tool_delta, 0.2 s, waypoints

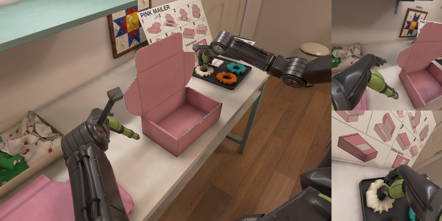R 180 574 1021, -3 99 14, -24 -14 96, 8, tips 15 37 124, 21 60 125, 4 59 125, -13 54 122, -27 56 109. L -120 450 477, 48 71 52, 73 1 -69, 96, tips 15 11 123, 21 -103 125, 4 -105 125, -13 -106 122, -28 -103 103. Base. Camera 596, 0 64 77, 100 0 0

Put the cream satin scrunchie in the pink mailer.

R500500501500500500492t500504499i500496499m500498499r500501500l500500500 L504495503507505492500t499501499i500497499m500499500r500500500l500500500 B500500500
